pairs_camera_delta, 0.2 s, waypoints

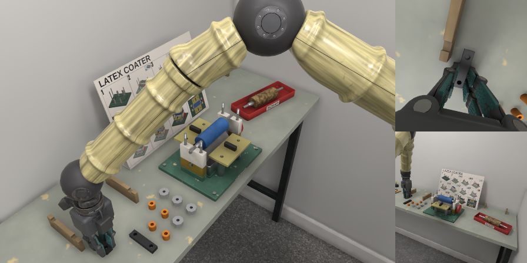R -240 278 880, 0 77 64, 61 -51 61, 19. Base. Camera 792, 0 -77 -63

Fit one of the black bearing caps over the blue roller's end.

position x=+1 y=-13 z=-11 rotation rx=+0.0 ry=+0.0 rz=+0.1 grip=-19 | base forward=+0 left=+0 turn_left=+0.0
